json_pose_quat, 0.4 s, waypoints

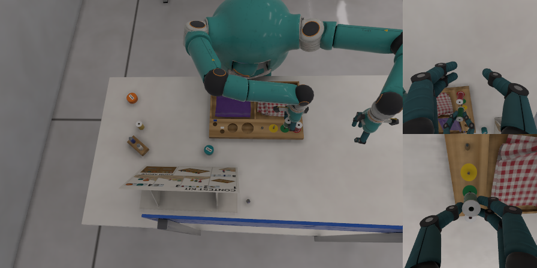R 401 163 97, 0 0 -100, -100 0 0, 19, tips 0 -18 145, 12 21 146, -12 16 146. L 470 401 165, 1 1 -100, 99 -17 0, 46, tips 0 32 145, 12 -31 147, -12 -31 147. Base. Camera 884 -85 1216, -35 -10 -93, -5 99 -9
{"right": {"position": [0.401, 0.163, 0.097], "rotation": [0.000, 0.708, -0.707, 0.000], "gripper": 0.019, "thumb": [0.000, -0.018, 0.145], "index": [0.012, 0.021, 0.146], "middle": [-0.012, 0.016, 0.146]}, "left": {"position": [0.470, 0.401, 0.165], "rotation": [0.001, -0.765, -0.644, -0.005], "gripper": 0.046, "thumb": [0.000, 0.032, 0.145], "index": [0.012, -0.031, 0.147], "middle": [-0.012, -0.031, 0.147]}, "base": [0.000, 0.000, 0.000]}

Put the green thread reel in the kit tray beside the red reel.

{"right": {"position": [0.402, 0.160, 0.093], "rotation": [-0.001, 0.707, -0.707, -0.001], "gripper": 0.004, "thumb": [0.000, -0.007, 0.141], "index": [0.012, 0.010, 0.142], "middle": [-0.012, 0.008, 0.143]}, "left": {"thumb": [0.000, 0.032, 0.146], "middle": [-0.012, -0.030, 0.147]}}
